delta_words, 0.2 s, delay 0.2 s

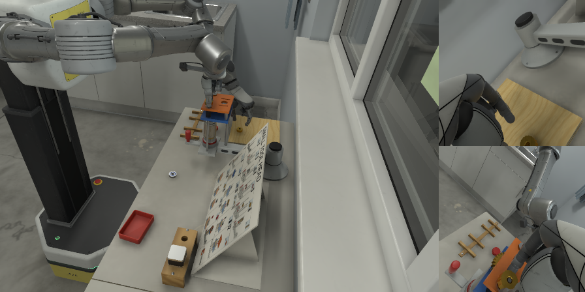R -6 526 924, 1 100 -1, 4 1 100, 11, tips 16 32 134, 16 70 135, 7 48 68, -11 47 60. L 134 745 1150, 0 100 0, -86 0 51, 28, tips 14 -20 134, 17 -81 135, 7 -47 80, -11 -44 71. Base. Camera 816, 3 61 79, 100 -5 0

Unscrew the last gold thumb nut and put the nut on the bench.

R left 1 ccw 50 tipleft 1 close 11t500514496i502487496m500500500r500500500 L away 1 open 1t500500500m500500499r500500499 B500500500
